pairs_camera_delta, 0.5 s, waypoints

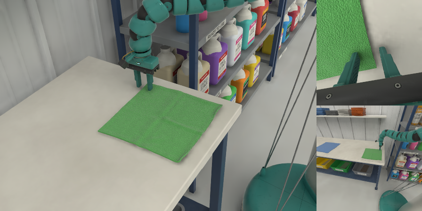R -50 -74 1310, 6 78 62, -86 -28 43, 38. Camera 769, -5 -78 -62

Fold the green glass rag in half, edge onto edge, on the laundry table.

position x=+10 y=+4 z=-3 rotation rx=+0.1 ry=-0.3 rz=+0.3 grip=-26
